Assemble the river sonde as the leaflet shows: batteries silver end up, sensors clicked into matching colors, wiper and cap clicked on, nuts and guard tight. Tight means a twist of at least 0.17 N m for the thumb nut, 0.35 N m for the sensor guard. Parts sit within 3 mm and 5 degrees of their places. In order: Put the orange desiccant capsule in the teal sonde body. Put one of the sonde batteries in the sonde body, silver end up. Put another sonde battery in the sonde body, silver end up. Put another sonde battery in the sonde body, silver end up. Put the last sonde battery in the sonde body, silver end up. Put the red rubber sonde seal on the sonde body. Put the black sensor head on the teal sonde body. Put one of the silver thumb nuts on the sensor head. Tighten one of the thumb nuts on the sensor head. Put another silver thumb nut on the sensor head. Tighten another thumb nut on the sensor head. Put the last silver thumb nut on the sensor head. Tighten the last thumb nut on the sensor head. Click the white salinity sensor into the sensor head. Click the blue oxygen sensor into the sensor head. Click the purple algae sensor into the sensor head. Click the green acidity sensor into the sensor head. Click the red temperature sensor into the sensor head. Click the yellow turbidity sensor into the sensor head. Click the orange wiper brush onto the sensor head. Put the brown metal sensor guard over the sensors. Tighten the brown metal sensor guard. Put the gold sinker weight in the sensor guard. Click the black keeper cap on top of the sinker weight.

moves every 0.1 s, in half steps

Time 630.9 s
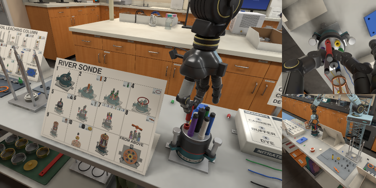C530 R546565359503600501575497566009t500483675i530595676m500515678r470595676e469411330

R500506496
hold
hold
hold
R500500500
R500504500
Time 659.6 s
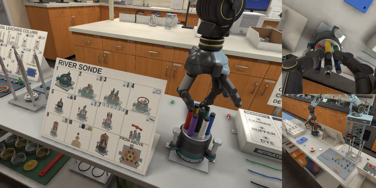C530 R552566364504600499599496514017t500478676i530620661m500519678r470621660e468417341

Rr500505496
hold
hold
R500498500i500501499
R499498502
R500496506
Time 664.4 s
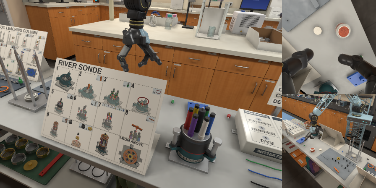C530 R497568438500600500583500556049t500456671i530625657m500528660r470624657e440425369

R409524553500488500500t500510487
R409522553500486500500t500509492
R409522551502486501500t500508496
R409522551502488501500t500506500
R409522553500488500500t500495503m500497499
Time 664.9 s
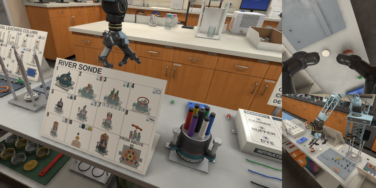C530 R473574452500600500576500565032t500470657i530625657m500526660r470624657e429429376

R409520553500486500500t500503501m500499500
R411522552500486500500
R414520551502488501500m500501500
R411522552502488501500
R409522551500486500500t500501499
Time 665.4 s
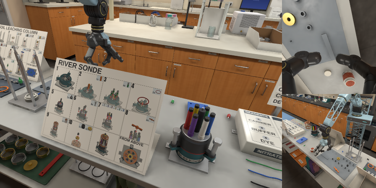C530 R450580466500600500568500573029t500472659i530625657m500525660r470624657e418436383

R412524550500488500500
R417526548500490500500
R424528547502490501500
R430532544502490501500
R436534540502492501500
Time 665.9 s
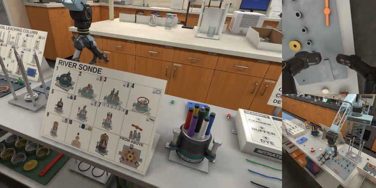C530 R429587479500600500560500580029t500473658i530625657m500525660r470624657e408446390

R440536536500494500500
R447538534500494500500
R449538533502494501500
R455538529502496501500
R463538521502496501500
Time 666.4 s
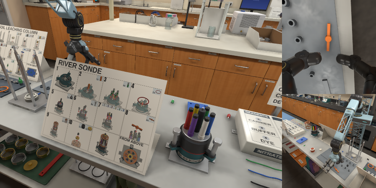C530 R415597487500600499556501583029t500473658i530625657m500525660r470624657e401458396

R474538515
R488534508
R497528501
R500520500
R500512500
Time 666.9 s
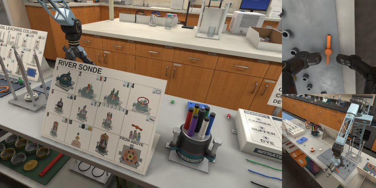C530 R411605490500600500555500584029t500473658i530625657m500525660r470624657e400465398

hold
hold
hold
R500502500
R500508500
R500510500
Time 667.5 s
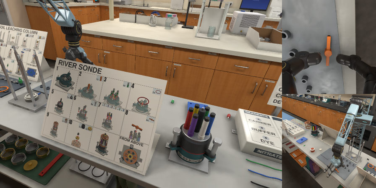C530 R411607490500600500555500584029t500473658i530625657m500525660r470624657e400466399

R500512500
R500510500
R501512498
R500510500
R500512500
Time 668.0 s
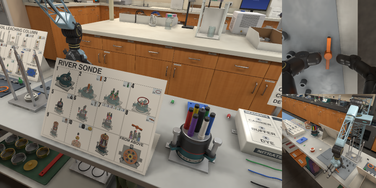C530 R411610490500600500555500584029t500473658i530625657m500525660r470624657e400468399

R500510500
R501510498
R501506498
R501506498
R500506500
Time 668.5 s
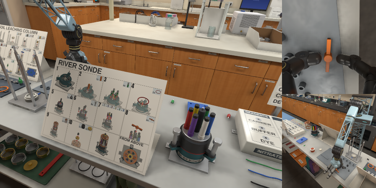C530 R411612489500600500555500584029t500473658i530625657m500525660r470624657e400470400

R500506500
R500506500
R500500500
hold
hold
hold
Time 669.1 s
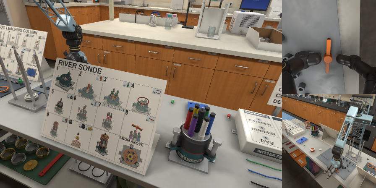C530 R411612490500600500555500584029t500473657i530625657m500525660r470624657e400470400

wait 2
Rt500502500m500498500
Rt500505500m500496500
Rm500496500
Rm500496500
R500502500t500503500m500496500
Rm500496500
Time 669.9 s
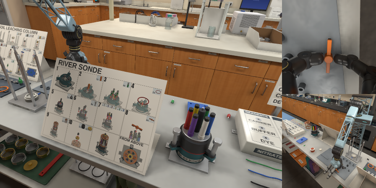C530 R411612490500600500555500584018t500478657i530625657m500519659r470624657e400470400

Rt500503500m500496500
Rt500503501m500496501
Rt500500499i500499501m500498499
Rt500503498i500495505m500494497r500497503
R501502498t500505496i500493506m500490494r500492506
Ri500493506r500491507
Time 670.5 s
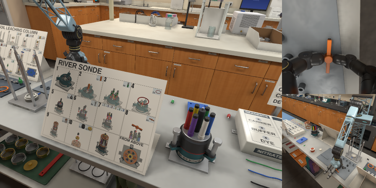C530 R411612490500600500555500584014t500479657i530622659m500516659r470623659e400470400

Rt500506498i500492506m500490496r500492506
Rt500506498i500492506m500490496r500492506
Ri500492506r500492505
R500502500i500492505r500492505
Ri500492505r500492505
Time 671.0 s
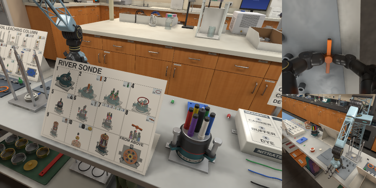C530 R411613489500600500555500584012t500480657i530609669m500516659r470607670e400470400

Rm500490495r500492505
Ri500494503r500492504
hold
Ri500496502
R500500500i500496502r500497501
R500498500
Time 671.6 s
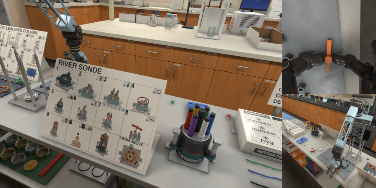C530 R411612489500600500555500584012t500480657i530598675m500516659r470596676e400470400

R500496500
R500492500i500498501
R500490500
R500490500
R500492500
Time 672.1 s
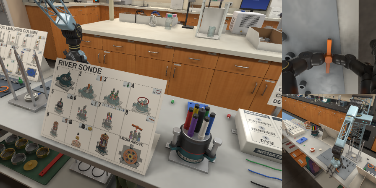C530 R411611489500600500555500584012t500480657i530596676m500516659r470595676e400469399

R501494498
R501494498
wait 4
R500500500
hold
hold
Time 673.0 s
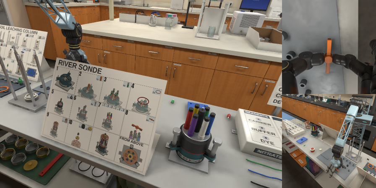C530 R411610489500600500555500584012t500480657i530596676m500516659r470595676e400468399

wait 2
R500504500t500505498i500499500m500491496
R500506500t500504499m500493497r500499500
R500508500t500503500i500499500m500495498
R500508500t500502500
R500510500i500502499m500496498r500503499
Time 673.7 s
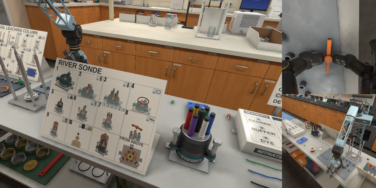C530 R411611489500600500555500584013t500479658i530595676m500516660r470594676e400469399

R500510500t500502499i500505498m500497498r500506498
Ri500508496m500497499r500508497
Ri500508496m500497499r500508496
Rt500501500i500509495m500498499r500508495
Ri500508495r500508495
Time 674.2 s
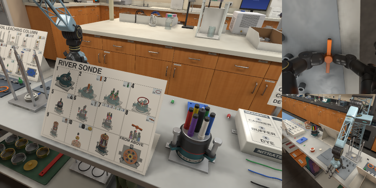C530 R411612489500600500555500584014t500479658i530603672m500516660r470603672e400470400

Ri500507496r500506496
R500504500i500505497r500505497
hold
hold
R500506500
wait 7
Rt500503499i500501499m500495498r500501499
Rt500505498i500497502m500491496r500497502
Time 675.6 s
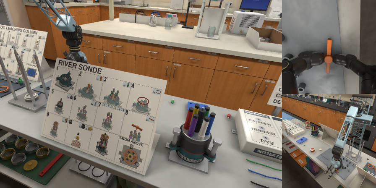C530 R411612489500600500555500584014t500479657i530612667m500517659r470612667e400471400

Rt500507497i500494504m500489495r500492505
Ri500492505r500492505
Ri500492505r500492505
Ri500493504r500492504
Ri500494503r500493504
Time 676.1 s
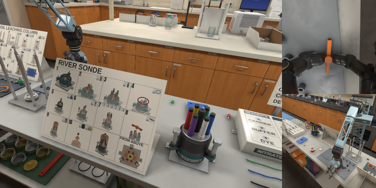C530 R411613489500600500555500584012t500480657i530602673m500516659r470602673e400471400

R500502500
R500500500i500497501r500495502
R500496500i500496501r500497501
R500494500
R500492500
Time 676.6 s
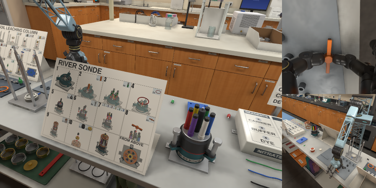C530 R411612490500600500555500584012t500480657i530596675m500516659r470595676e400470400

R501490498
R502490501
R502492501
R500494500
hold
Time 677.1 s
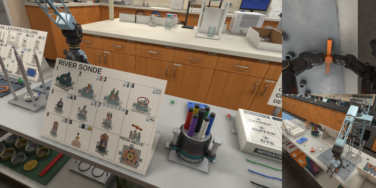C530 R411610490500600500555500584012t500480657i530595676m500516659r470595676e400468399

R500496500
hold
hold
hold
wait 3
R501488498
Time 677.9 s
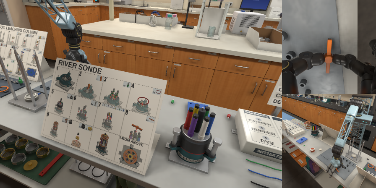C530 R411609489500600500555500584012t500480657i530595676m500516659r470595676e400468399

R500476496
R500462494
R501456492
R502452490
R499450491499500497500
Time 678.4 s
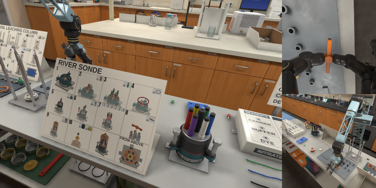C530 R411599488500600500555500584012t500480657i530595676m500516659r470595676e400460396

R499452491
R500454494
R502462494
R500472494
R499486497
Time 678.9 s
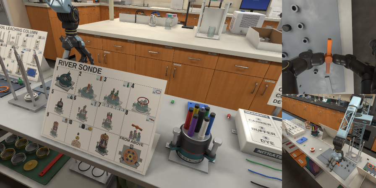C530 R411589486501600500555499584012t500480657i530595676m500516659r470595676e399452393

hold
hold
hold
R515496491
R532492481
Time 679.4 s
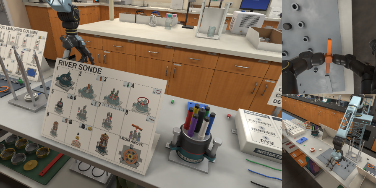C530 R413589485501600500555500584012t500480657i530595676m500516659r470595676e399451393

R551486471500498500500
R560484464
R566480462499498502500
R567482459499498502500
R566480460500498500500
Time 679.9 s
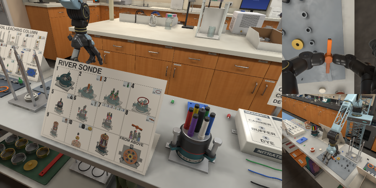C530 R428585476500600500553500585012t500480657i530595676m500516659r470595676e408443388

R566482462
R567480463498498499500
R568482461
R568480461500498500500
R567482459500498500500
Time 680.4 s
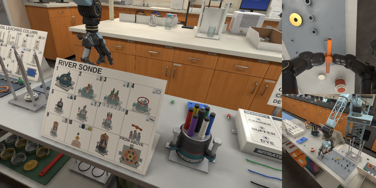C530 R447579465500600500552500586012t500480657i530595676m500516659r470595676e418435383

R568480461498498499500
R568482461498498499500
R566482462
R566480460500498500500
R566480462
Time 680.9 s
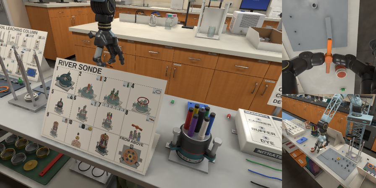C530 R464575455501600500550500587012t500480657i530595676m500516659r470595676e428429376

R566480462500498500500
R565480464498498499500
R566482462498498499500
R566482462
R566482460500498500500
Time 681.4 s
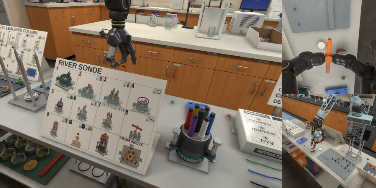C530 R482570445501600500549500587012t500480657i530595676m500516659r470595676e437425370

R567482459
R567484459500498500500
R566482460500498500500
R566482460500498500500
R566482460500498500500
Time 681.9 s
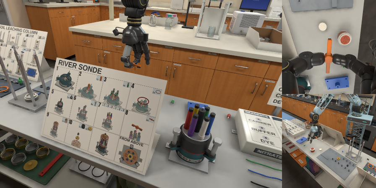C530 R499565435501600500547500588012t500480657i530595676m500516659r470595676e446422363

R564484460500496500500
R563484457
R562486454498498499500
R560486454498498499500
R557488452500496500500
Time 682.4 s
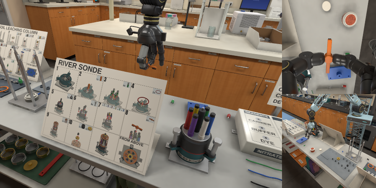C530 R515561423501600500544500590012t500480657i530595676m500516659r470595676e454420356

R556488449
R556490448500498500500
R554494449500496500500
R550494447
R551494445498496499500
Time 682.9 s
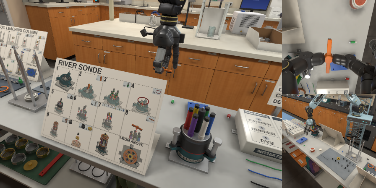C530 R529559409500600500542500591012t500480657i530595676m500516659r470595676e461418348

R551492445498496499500
R551494445500496500500
R551494445500496500500
R551494445
R550494447500496500500
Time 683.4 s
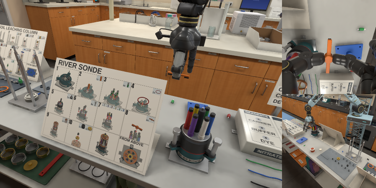C530 R543558395500600500538500592012t500480657i530595676m500516659r470595676e468417341

R550496447500496500500
R549494445500496500500
R543494444
R536496444500498500500
R526496444t500506498i500499501m500489494r500499500
